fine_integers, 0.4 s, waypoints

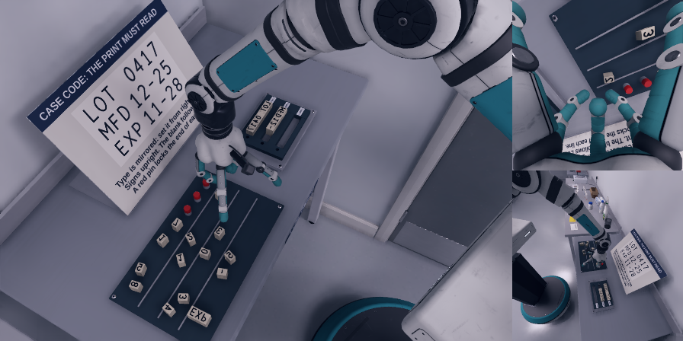R 613 170 68, -9 1 -100, 85 53 -7, 91, tips 0 -119 127, 112 -36 129, 13 18 147, 13 -17 94, -21 -7 147. Base. Camera 194 454 849, 41 -37 -83, -66 -75 0
61259,16959,6810,-14864,-26716,556,9149,0,-11859,12690,11176,-3635,12927,1262,1763,14711,1261,-1673,9365,-2106,-681,14693,0,0,0

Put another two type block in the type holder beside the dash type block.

60616,19298,5372,-12809,-27809,644,9161,0,-11871,12678,11157,-3669,12948,1264,1776,14708,1258,-1680,9420,-2122,-703,14616,-15,-7,2
